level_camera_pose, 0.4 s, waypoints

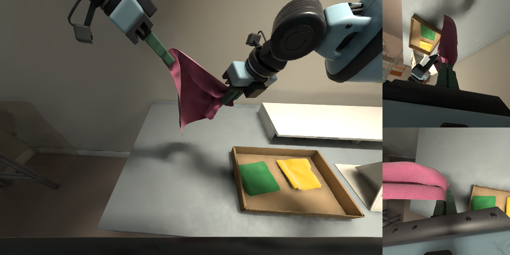R 109 233 341, -30 89 34, 93 18 33, 3. L -55 114 339, 56 81 17, -29 0 96, 2. Base. Head 0 46. Camera 575, 0 72 70, 100 0 0
R527558335470589534593518533003 L486529335556581517471500596002 B500500500 E500500

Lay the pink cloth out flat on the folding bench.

R527558335470589534593518533005 L486529335557580517471500596000 E498501
